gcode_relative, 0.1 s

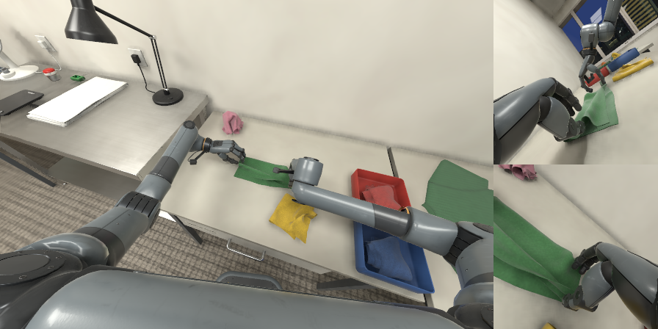R 531 -141 829, -2 2 -100, 98 -20 -2, 52, tips 17 13 124, 27 81 125, 6 81 124, -13 40 67. L 592 93 843, -1 -63 -78, -5 77 -63, 20, tips 17 -29 123, 25 -65 125, 6 -65 125, -13 -40 66. Base. Head 6 52. Camera 126 8 1420, 61 6 -79, 10 -99 0

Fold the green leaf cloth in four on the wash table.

T1 G91 G1 X-0.2 Y-0.1 Z1.4 A1.8 B-2.0 C0.2 S41.1
T1 M100 (thumb) 0.5 5.7 -0.5
T1 M100 (index) 0.1 -3.1 0.0
T1 M100 (middle) 0.0 -2.6 0.0
T1 M100 (ring) 0.0 0.0 -1.5
T2 G91 G1 X0.4 Y1.7 Z7.4 A1.2 B1.7 C2.5 S18.7
T2 M100 (thumb) -0.3 -1.6 0.3
T2 M100 (index) -0.1 1.0 0.0
T2 M100 (middle) 0.0 1.9 0.3
